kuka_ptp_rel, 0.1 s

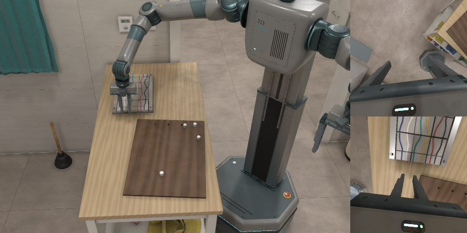R joints 56 69 -85 89 -102 63 -23, 514 -552 72, 0 0 -100, -70 71 0, 29. L joints 86 67 -61 100 93 -115 33, 539 487 476, 0 0 -100, 0 -100 0, 128. Torso joints 895. Base. Camera 1397 626 1262, -56 -52 -65, -68 73 0

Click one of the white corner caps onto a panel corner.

R: PTP_REL {A1 0.58, A2 -2.50, A3 -0.12, A4 1.01, A5 -1.38, A6 1.15, A7 3.99}
